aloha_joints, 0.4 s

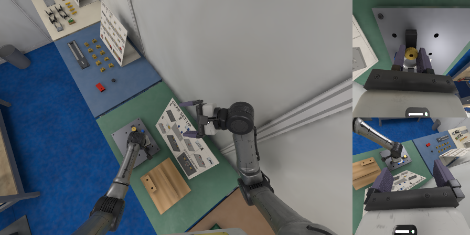R joints 11 11 -14 133 61 -88 115, 391 -53 515, 22 85 -47, 85 6 52, 94. L joints 5 5 -16 73 7 -76 34, 398 185 74, -1 0 -100, -34 94 0, 29. Torso joints 717. Base. Camera 216 -4 990, 36 -3 -93, -8 -100 0
[0.080, 0.088, -0.284, 1.276, 0.116, -1.335, 0.601, 0.31, 0.191, 0.196, -0.240, 2.322, 1.070, -1.542, 2.012, 1.00, 0.717, 0.000, 0.000, 0.000]

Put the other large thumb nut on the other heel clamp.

[0.146, 0.239, -0.545, 1.275, 0.293, -1.291, -0.071, 0.00, 0.192, 0.196, -0.239, 2.322, 1.071, -1.542, 2.013, 1.00, 0.717, 0.000, 0.000, 0.000]
